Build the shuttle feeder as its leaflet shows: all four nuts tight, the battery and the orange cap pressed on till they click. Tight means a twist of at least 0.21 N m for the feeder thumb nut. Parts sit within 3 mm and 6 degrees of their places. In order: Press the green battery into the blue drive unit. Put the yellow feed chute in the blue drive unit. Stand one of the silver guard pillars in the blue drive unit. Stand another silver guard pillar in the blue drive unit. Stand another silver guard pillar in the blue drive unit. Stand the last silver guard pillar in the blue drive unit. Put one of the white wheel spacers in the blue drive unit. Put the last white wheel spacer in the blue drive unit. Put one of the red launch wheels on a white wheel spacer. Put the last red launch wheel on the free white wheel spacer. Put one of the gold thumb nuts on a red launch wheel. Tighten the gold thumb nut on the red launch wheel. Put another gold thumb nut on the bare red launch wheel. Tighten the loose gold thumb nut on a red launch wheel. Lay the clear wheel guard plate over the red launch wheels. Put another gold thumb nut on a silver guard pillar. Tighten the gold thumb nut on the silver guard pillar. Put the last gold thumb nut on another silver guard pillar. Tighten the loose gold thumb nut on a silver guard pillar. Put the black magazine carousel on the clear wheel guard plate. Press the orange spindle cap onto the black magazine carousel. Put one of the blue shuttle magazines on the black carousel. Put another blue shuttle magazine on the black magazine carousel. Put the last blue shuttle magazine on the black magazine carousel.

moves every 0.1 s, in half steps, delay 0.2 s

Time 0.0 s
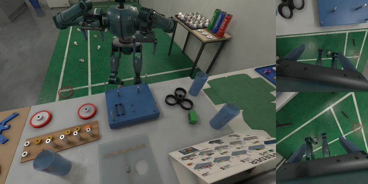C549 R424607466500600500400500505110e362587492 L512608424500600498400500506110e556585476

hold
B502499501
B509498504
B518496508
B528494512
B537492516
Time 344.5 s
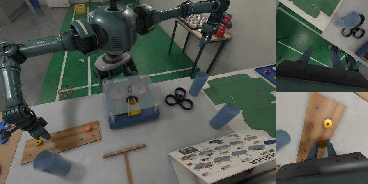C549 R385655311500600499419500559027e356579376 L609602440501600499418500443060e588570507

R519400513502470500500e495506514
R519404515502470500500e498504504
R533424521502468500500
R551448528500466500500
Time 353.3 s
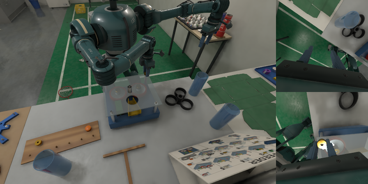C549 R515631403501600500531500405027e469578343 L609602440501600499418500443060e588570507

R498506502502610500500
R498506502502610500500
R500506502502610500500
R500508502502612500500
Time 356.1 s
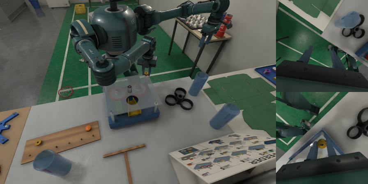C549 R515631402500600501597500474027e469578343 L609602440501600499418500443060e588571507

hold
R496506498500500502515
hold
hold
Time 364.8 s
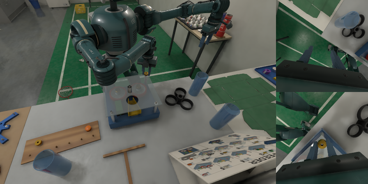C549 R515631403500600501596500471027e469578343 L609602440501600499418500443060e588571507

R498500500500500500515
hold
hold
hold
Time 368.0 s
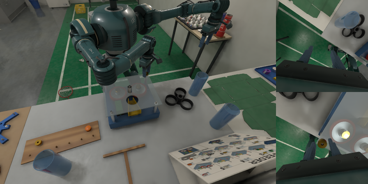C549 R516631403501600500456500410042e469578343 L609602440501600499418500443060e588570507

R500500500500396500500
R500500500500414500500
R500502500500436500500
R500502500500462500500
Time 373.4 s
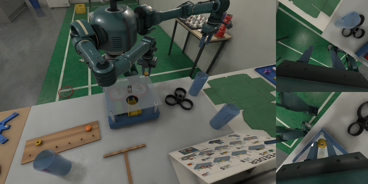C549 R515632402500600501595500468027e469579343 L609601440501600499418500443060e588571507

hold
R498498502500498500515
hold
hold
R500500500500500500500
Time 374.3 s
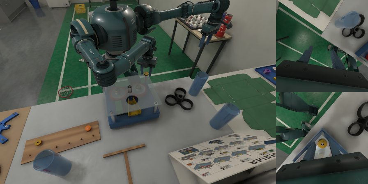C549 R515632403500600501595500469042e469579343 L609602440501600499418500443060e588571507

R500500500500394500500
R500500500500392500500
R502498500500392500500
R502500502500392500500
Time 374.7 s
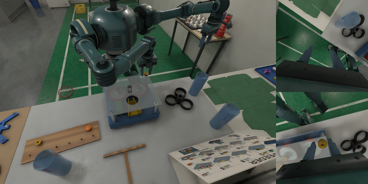C549 R515632402500600501594500535042e469579343 L609602440501600499418500443060e588571507

R500500502500392500500
R500500500500394500500
R500500498500394500500
R500500498500392500500
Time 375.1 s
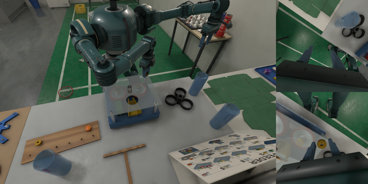C549 R515632403499600500542500591042e469579343 L609602440501600499418500443060e588571507

R500500500500392500500
R500500500500392500500
R500500500500392500500
R500500500500392500500
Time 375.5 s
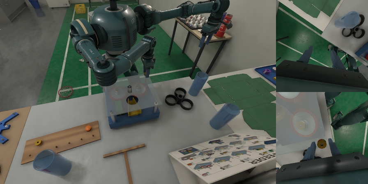C549 R515632402499600499466500594042e469579343 L609602440501600499418500443060e588571507

R500500500500392500500
R500500500500392500500
R500500500500394500500
R500500500500394500500
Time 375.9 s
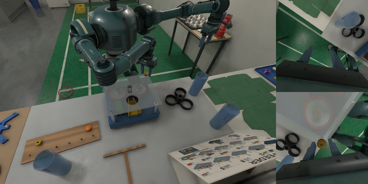C549 R515632402500600499410500543042e469579343 L609602440501600499418500443060e588571507

R500500500500392500500
R500500500500392500500
R500500500500392500500
R500500500500392500500
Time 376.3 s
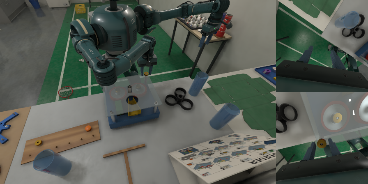C549 R515632402501600499406500467042e469579343 L609602440501600499418500443060e588571507

R500500500500392500500
R500500500500392500500
R500500500500392502500
R500500500500392502500
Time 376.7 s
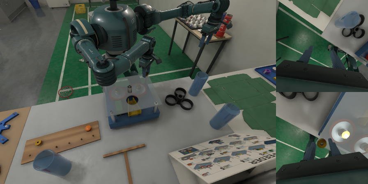C549 R515632403501600500456500410042e469579343 L609602440501600499418500443060e588571507

R500500500500396500500
R498500500500416500500
R500500500500436500500
R500502500500460500500
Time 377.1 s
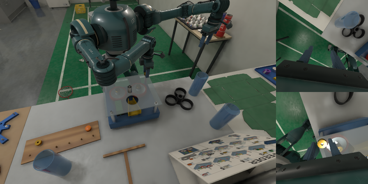C549 R515632403500600500531500405042e469579343 L609602440501600499418500443060e588571507

R500502500500480500500
R500500500500492500500
hold
hold
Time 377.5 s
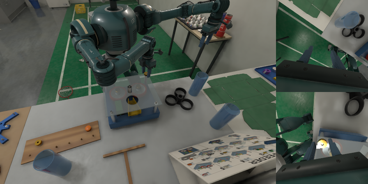C549 R515632403500600501560500420042e469579343 L609602440501600499418500443060e588571507

hold
R500500500500500500493
hold
hold
R500500500500500500493
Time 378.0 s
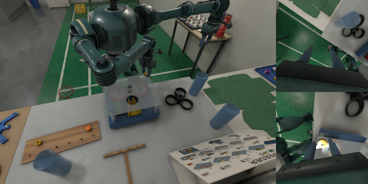C549 R515632403500600501561500421040e469579343 L609602440501600499418500443060e588571507

hold
R498500502500500500493
hold
hold
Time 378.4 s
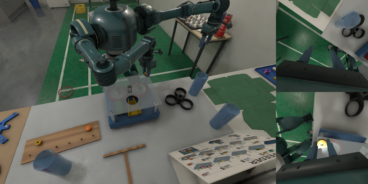C549 R515632402500600500561500421029e469579343 L609602440501600499418500443060e588571507

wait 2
R498500502500526500500
R500500502500556500500
R500500502500582500500
R500500502500600500500
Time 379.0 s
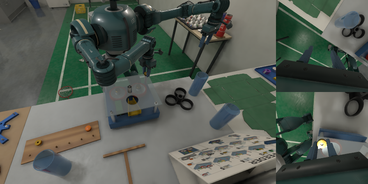C549 R515632402500600500556500417028e469579343 L609602440501600499418500443060e588571507

R500500502500608500500
R500500502500610500500
R500500502500608500500
R500502502500610500500
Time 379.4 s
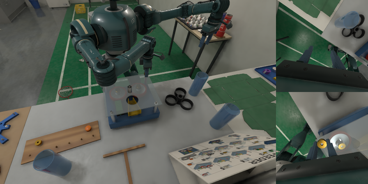C549 R515632403500600500492500400028e469579343 L609602440501600499418500443060e588571507

R500502500500610500500e500494500
R500502500500610500500
R500502500500610500500
R500500500500610500500
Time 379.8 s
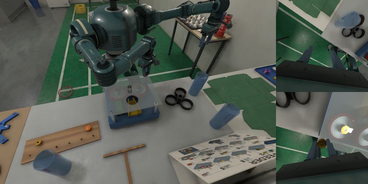C549 R515632403500600500430500428028e469579343 L609602440501600499418500443060e588571507

R500500500500610500500
R498500500500608500500
R498500500500608500500
R498500498500610500500
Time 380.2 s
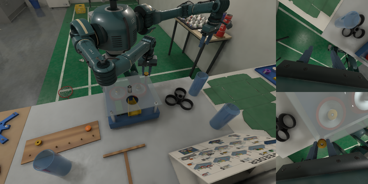C549 R516632402500600500400500509028e469579343 L609602440501600499418500443060e588571507

R498500498500610500500
R498500498500610500500
R498500498500610500500
R498500498500610502500
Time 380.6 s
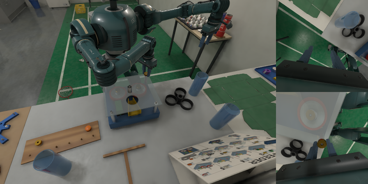C549 R516632402500600500436500577028e469579343 L609602440501600499418500443060e588571507

R498500500500610502500
R498500500500610502500
R498500500500608500500
R498500500500610500500
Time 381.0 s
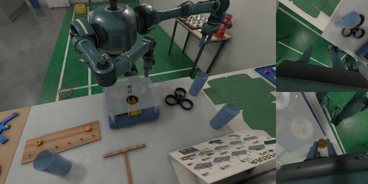C549 R515632402500600500510500599028e469580343 L609602440501600499418500443060e588571507

R498500500500610502500
R498500500500610502500
R498500500500610500500e500494500
R498500502500606500500
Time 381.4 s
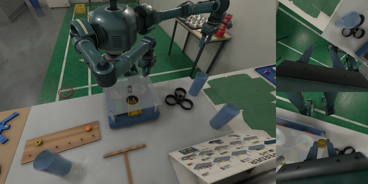C549 R515632402500600500571500570028e469581343 L609602440501600499418500443060e588571507

R498500500500592502500
R498500500500572502500
R498500500500550502504
R496498500500530502500
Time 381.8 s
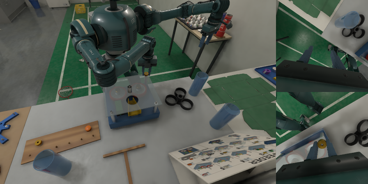C549 R515632403500600501600500493027e469580343 L609602440501600499418500443060e588571507

R496498500500514502500
hold
hold
hold
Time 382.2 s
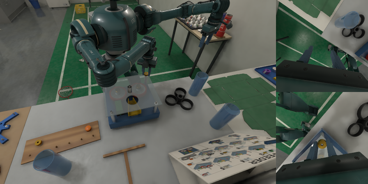C549 R515632403500600501595500468027e469580343 L609602440501600499418500443060e588571507

hold
R496498500500500502515
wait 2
R500500500500498500500
R502502500500476500500
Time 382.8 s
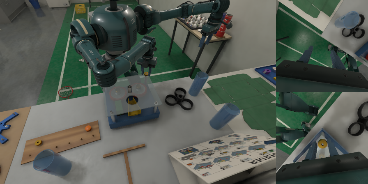C549 R515632403500600501594500467038e469580343 L609601440501600499418500443060e588571507

R502500500500434500500
R502500498500404500500
R500500498500394500500
R500500498500392500500
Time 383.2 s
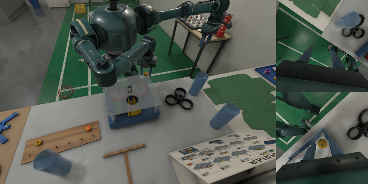C549 R515632403500600501598500479042e469580343 L609602440501600499418500443060e588571507

R500500500500392500500
R500500500500392500500
R500500500500392500500
R500500500500392500500
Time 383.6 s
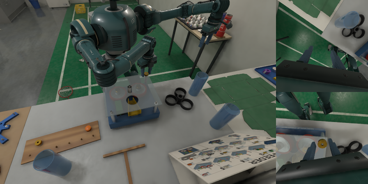C549 R515632402499600500579501561042e469580343 L609602440501600499418500443060e588571507

R500502500500392500500
R502502500500392500500
R500500500500392500500
R500500500502392500500
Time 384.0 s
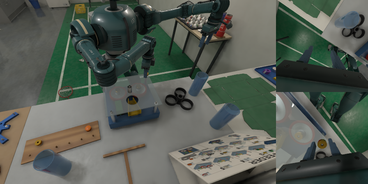C549 R515632402499600500523501597042e469580343 L609602440501600499418500443060e588571507

R500500500502394500500
R502500500500394500500
R500500500500392500500
R500500500500390500500
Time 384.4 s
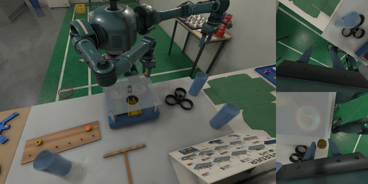C549 R515632402499600500439500580042e469580343 L609602440501600499418500443060e588571507

R500500500500392500500
R500500500500392500500
R500500500500392500500
R500498500500392500500
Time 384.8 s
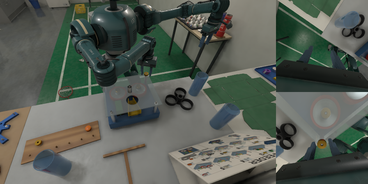C549 R515632402500600499401500514042e469579343 L609602440501600499418500443060e588571507

R500498500500392500500
R500500502500392500500
R500500502500392500500
R500500500500392500500
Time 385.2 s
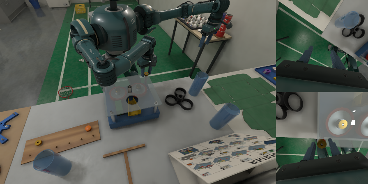C549 R515632402501600499420500440042e469579343 L609602440501600499418500443060e588571507

R500500500500392500500
R500500500500392500500
R500500500500392500500
R500498500500404500500
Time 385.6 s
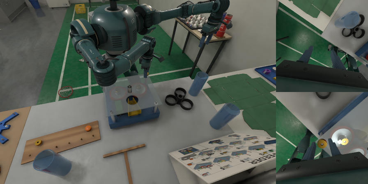C549 R515632403501600500486500401042e469579343 L609602440501600499418500443060e588571507

R498498500500424500500
R498500500500450500500
R500500500500470500500
R500500500500486500500
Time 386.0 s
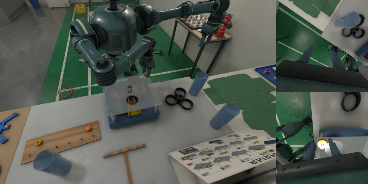C549 R515632403501600501551500414042e469579343 L609602440501600499418500443060e588571507

hold
hold
R500500500500500500460
R500500500500500500460
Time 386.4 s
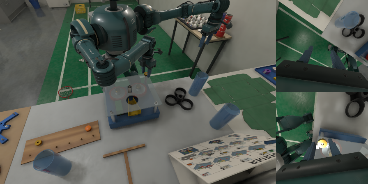C549 R515632403501600501563500422042e469579343 L609602440501600499418500443060e588571507

R500500500500500500462
hold
hold
hold
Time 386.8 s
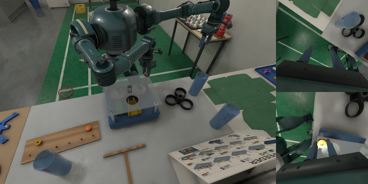C549 R515632402501600501563500422029e469579343 L609602440501600499418500443060e588571507

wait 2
R498500502500524502500
R498500502500550502500
R500500502500574500500
R500502502500590500500
R500502502500596500500
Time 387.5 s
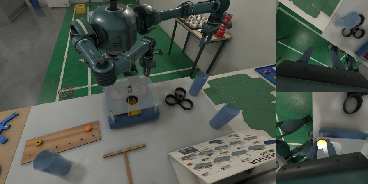C549 R515632402501600500549500413028e469579343 L609602440501600499418500443060e588571507

R500500502500598500500
R500500502500598500500
R502502500500598500500
R502502500500598500500
